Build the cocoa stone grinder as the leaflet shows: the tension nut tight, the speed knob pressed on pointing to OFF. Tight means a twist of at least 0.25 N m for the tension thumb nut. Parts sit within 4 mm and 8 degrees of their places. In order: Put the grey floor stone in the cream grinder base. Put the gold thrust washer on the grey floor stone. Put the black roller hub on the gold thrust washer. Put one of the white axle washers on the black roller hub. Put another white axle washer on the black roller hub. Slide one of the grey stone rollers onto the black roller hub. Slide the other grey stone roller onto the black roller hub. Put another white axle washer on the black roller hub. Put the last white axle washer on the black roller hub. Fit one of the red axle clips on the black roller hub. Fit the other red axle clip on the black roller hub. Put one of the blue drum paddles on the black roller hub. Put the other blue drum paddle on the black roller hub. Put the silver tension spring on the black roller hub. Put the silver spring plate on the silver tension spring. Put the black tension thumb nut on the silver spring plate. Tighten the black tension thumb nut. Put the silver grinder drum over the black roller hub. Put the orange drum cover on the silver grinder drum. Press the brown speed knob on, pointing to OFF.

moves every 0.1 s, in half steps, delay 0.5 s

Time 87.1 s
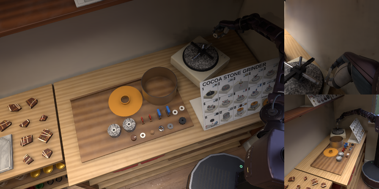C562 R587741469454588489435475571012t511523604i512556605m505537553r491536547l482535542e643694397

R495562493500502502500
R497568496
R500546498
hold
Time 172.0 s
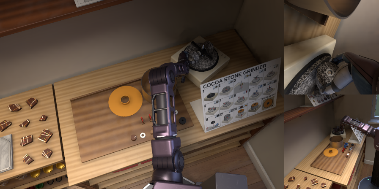C562 R552755441578542547441524577062t513501605i520575605m506575605r491536547l482535542e506682362

hold
hold
Rm499485498
hold
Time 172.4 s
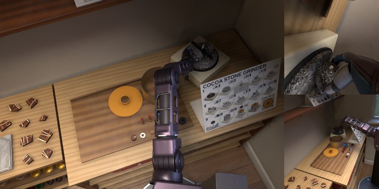C562 R556755444578543547441524577061t513501605i520574605m506575605r491536547l482535542e511685363

Rt499513500i499492500m500492499
Rt500501500i500499500m501500500
Rt500498500i500502500m500502500
Rt499497500i500504500m500504500
Rt498491499i500511500m499512500r500500501l500500501
Rt498491498i500508500r500498505l500498504
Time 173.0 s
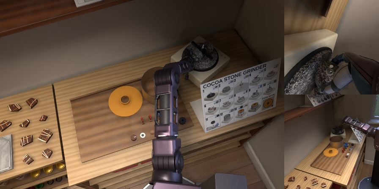C562 R556754445577542547440524577061t515501605i519575605m506575605r491536546l482535542e511685363

R498500498t498495499r500499504l500499503
Ri500501500m499502500r500498506l501498505
R490500492
R479500483r500499504l501499503
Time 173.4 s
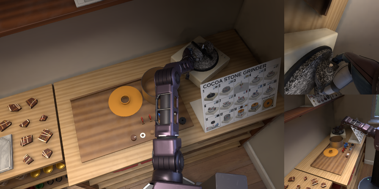C562 R557754445578542547440524577067t516498605i520578605m507577605r491536546l482535542e511685363

R469490477
R469474477l500500501
R477472483l500500501
R488484491
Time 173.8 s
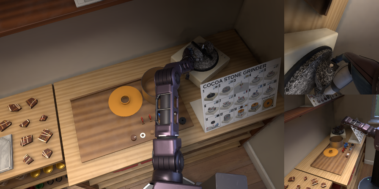C562 R557754445578542547441524577081t513491604i520586606m506588605r491534552l482533547e511686363

hold
hold
R498498498
hold
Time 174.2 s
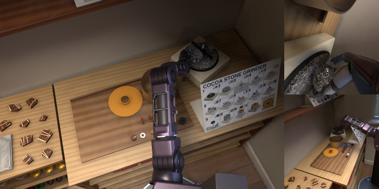C562 R552751441578542547440524577081t513491604i520587605m505588606r491534555l482533549e507681362

Ri499501500m500494500
Ri497501499m499475495
Rt499499500i494501499m499455477
Ri494502499m500458463
Rt500499500m501475466
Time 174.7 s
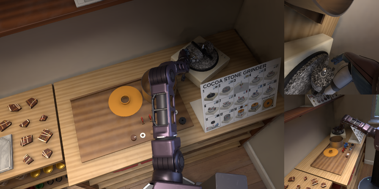C562 R551750441578542547440524577081t513491604i520587605m505588606r491534555l482532550e506679361

Rm501492481
hold
Rm500499495
R498498496500502502500t500505501i500495501
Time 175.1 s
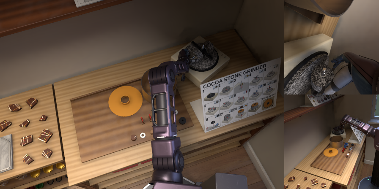C562 R551750441578542547441524577076t513491604i518586605m505572604r491534555l482533550e506679361

R496498490500506508500t500509499i500489497
R495496482499512518500t500513494i500489496
R493496476499516526500t500513488i500486486
R491496472499520528500t500511488i500489489e506476492
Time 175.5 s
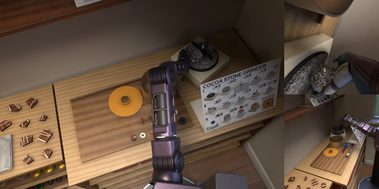C562 R551750441578542547441524577061t513490603i513589604m505537567r491534555l482533550e506679361

R491496470499522530500t500511491i500490492e508474490
R491496470499522530500t500504498i500499500e515474489
R491496468499520532500t500501499i501497500e523472487
R491494468499520532500t500503499i500498499
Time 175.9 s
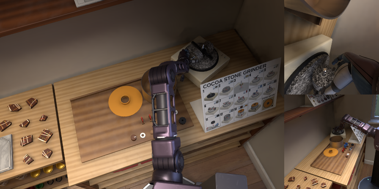C562 R550750439577547543442521579046t513499603i513578602m505536563r491534555l482533550e506677360

R491494470499520532500t500508498i501492497m500500498r500500499l500501499
R491496472499520530500t500503499i500497499m500500499r501500500l500501500
R493496474499518526500t501505499i501494499m500500498r500500499l500500499
R493498478497514520500t500498500i499503501m500500501r500500501l500500501
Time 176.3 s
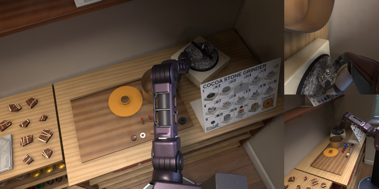C562 R549751433571563532451511587026t513512591i513566592m505536563r491534555l482533550e508671358

R497498488500508510500
R498498494500504504500t500497501
R498498498i500502500
hold
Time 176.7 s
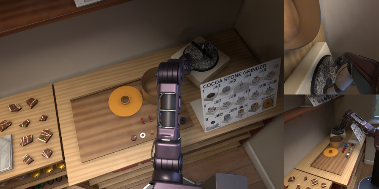C562 R547750426559578522463502593019t513517590i514561590m505536561r491534555l482533549e514664355

hold
B502503499
B507513495
B514526489
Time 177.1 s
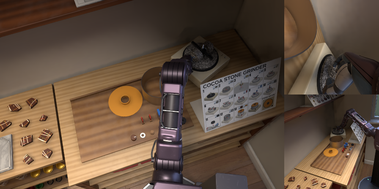C562 R546750423552583517469499595022t513516590i513563591m505536562r491534555l482533550e516662353

B520537484
B524545481
B527549480
B527549480
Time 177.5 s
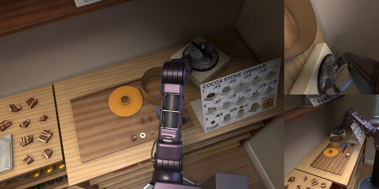C562 R546751423552584517470500595023t514515591i514564591m505536562r491534555l482533550e516662353

B525545481
B520536485
B514524490
B506512495
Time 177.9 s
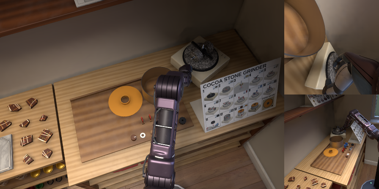C562 R544750408553584515474499596023t514515591i514564591m505536562r491534555l482533550e511662339

hold
hold
hold
hold
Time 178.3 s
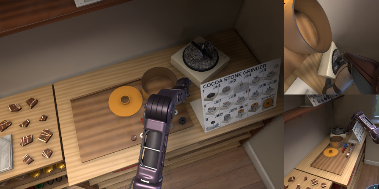C562 R539750387554583512479499598023t514515591i514564591m505536562r491534555l482533550e503662322

hold
hold
hold
R495512490501506508500
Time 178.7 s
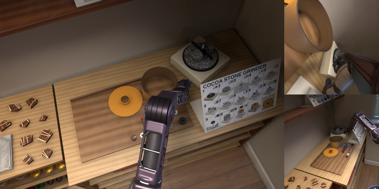C562 R540751386554584511480500598023t514515591i514564591m505536562r491534555l482533550e502663319

R493524482501512518500
R490534477502516526500e540512495
R488542475502520530500e550516493
R488544473502520530500e552518493
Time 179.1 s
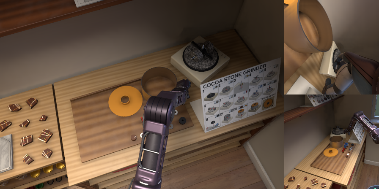C562 R540750386554584512480499598023t514515591i514564591m505536562r491534555l482533550e502662319

R486542473502520530500e550520493
R486542473502522530500e551524491
R488544473502522532500e555528486
R490544473502520532500
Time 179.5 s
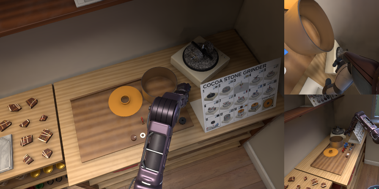C562 R538756382543590508489497599023t514515591i514564591m505536562r491534555l482533550e506663318

R490542473502520530500
R490538475502518526500e551534483
R491530481501514520500
R495516488
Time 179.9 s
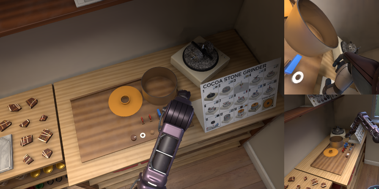C562 R535766377523597504505495600023t514515591i514564591m505536562r491534555l482533550e517667317

R498504494500502504500
hold
hold
hold
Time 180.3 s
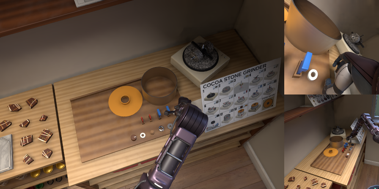C562 R533774372504600503519496598023t514515591i514564591m505536562r491534555l482533550e528673313

hold
hold
R498498500
hold
